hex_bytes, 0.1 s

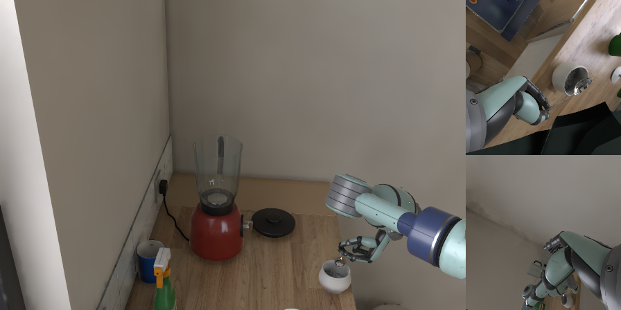R 828 478 1017, -97 -8 -24, -24 9 97, 96, tips 15 -12 123, 21 106 124, 4 106 125, -13 107 122. L 352 899 1099, -96 12 26, -5 -96 28, 0, tips 15 -41 124, 24 -53 125, 6 -53 125, -10 -43 56. Camera 1876, 1 48 88, 100 -3 0

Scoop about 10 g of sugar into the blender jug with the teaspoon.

800800800800800800000800800800800800800800800800800800800800800800804801815FFF800800800800800800800800800800800800
